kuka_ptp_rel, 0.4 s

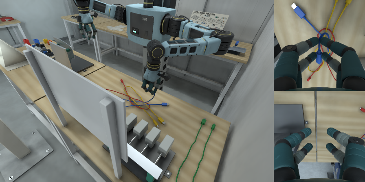R joints 113 56 -90 116 110 -102 -32, 397 -199 1069, 0 0 -100, -8 100 0, 29, tips 19 -23 131, 19 22 131, -19 23 131, -19 -23 131. L joints 89 78 -91 119 -92 88 42, 405 320 913, 0 0 -100, 100 2 0, 1, tips 18 9 130, 19 -8 130, -19 -12 131, -19 11 131. Torso joints 660. Base. Camera 872 618 1360, -59 -50 -64, -66 75 2

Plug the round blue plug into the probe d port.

R: GRIP(29.4)
L: PTP_REL {A1 -0.75, A2 -1.18, A3 0.85, A4 -2.48, A5 -0.04, A6 0.09, A7 14.91}
L: GRIP(0.0)
